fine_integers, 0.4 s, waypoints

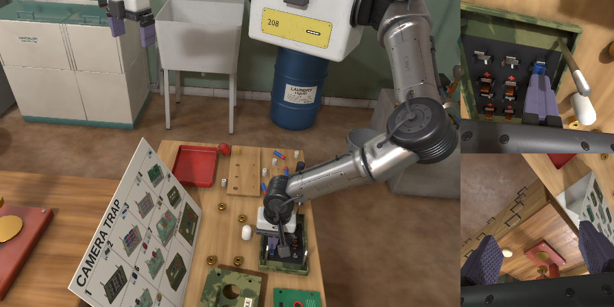R 410 -300 472, 0 0 -100, 0 100 0, 94. L 449 177 40, 0 0 -100, 44 -90 0, 0. Base. Camera 1013 372 803, -67 -40 -63, -55 84 4
40956,-29955,47204,-10,31411,-12,9400,44903,17723,3971,-30565,-7168,0,0,0,0,0

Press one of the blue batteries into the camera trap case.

40946,-29960,47199,-10,31412,-12,9400,44753,17735,2831,-30559,-7185,13,0,-17,-14,3
